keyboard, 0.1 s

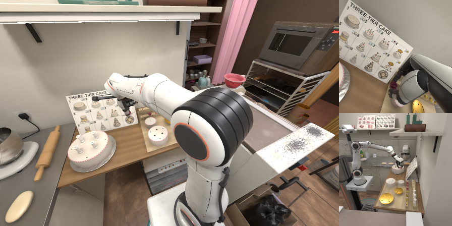R -266 480 549, 0 100 1, -27 -1 96, 12, tips 21 43 176, 22 87 178, 9 64 89, -15 60 80, -31 60 72. Base. Camera 1599, 0 66 75, 100 0 0

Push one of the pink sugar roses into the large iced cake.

> a17 r3 s16 x12
